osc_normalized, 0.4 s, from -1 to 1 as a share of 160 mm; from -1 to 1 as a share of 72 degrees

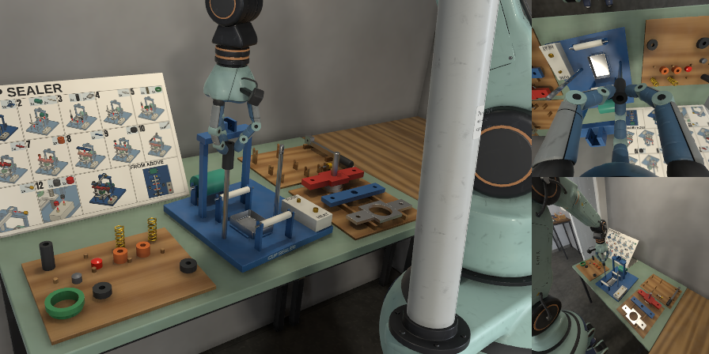R 395 169 226, -1 0 -100, 58 81 0, 16, tips 0 -16 146, 14 8 146, -13 7 146. Base. Camera -325 650 571, 71 -57 -43, -60 -80 7

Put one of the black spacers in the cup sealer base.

[0.005, 0.003, -0.138, 0.000, 0.000, 0.000, 0.99, 0.000, 0.000, 0.000, 0.000, 0.000, 0.000, 0.000, 0.000, 0.000, 0.000, 0.000, 0.000]
